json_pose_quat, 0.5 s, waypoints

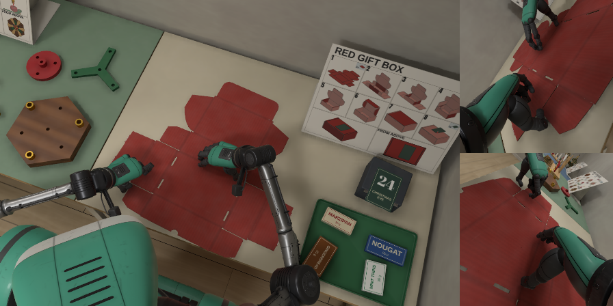R 526 -55 23, 2 3 -100, 6 100 3, 96, tips 17 -8 122, 21 106 124, 4 106 125, -13 107 122, -28 104 102. L 419 162 10, 16 1 -99, -84 52 -13, 26, tips 19 -19 106, 17 -75 108, 6 -43 74, -10 -40 66, -22 -39 60. Base. Camera 91 -219 1226, 38 12 -92, 34 -94 2
{"right": {"position": [0.526, -0.055, 0.023], "rotation": [0.010, 0.032, 0.999, 0.014], "gripper": 0.096, "thumb": [0.017, -0.008, 0.122], "index": [0.021, 0.106, 0.124], "middle": [0.004, 0.106, 0.125], "ring": [-0.013, 0.107, 0.122], "little": [-0.028, 0.104, 0.102]}, "left": {"position": [0.419, 0.162, 0.010], "rotation": [0.071, -0.488, 0.870, -0.034], "gripper": 0.026, "thumb": [0.019, -0.019, 0.106], "index": [0.017, -0.075, 0.108], "middle": [0.006, -0.043, 0.074], "ring": [-0.010, -0.040, 0.066], "little": [-0.022, -0.039, 0.060]}, "base": [0.000, 0.000, 0.000]}

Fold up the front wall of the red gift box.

{"right": {"position": [0.445, -0.122, 0.041], "rotation": [0.015, 0.098, 0.994, 0.047], "thumb": [0.016, -0.012, 0.123], "middle": [0.003, 0.107, 0.125]}, "left": {"position": [0.424, 0.099, 0.023], "rotation": [0.074, -0.620, 0.780, -0.023], "gripper": 0.025, "thumb": [0.016, -0.018, 0.107], "index": [0.017, -0.075, 0.107], "middle": [0.006, -0.043, 0.075], "ring": [-0.010, -0.040, 0.065], "little": [-0.021, -0.039, 0.060]}}
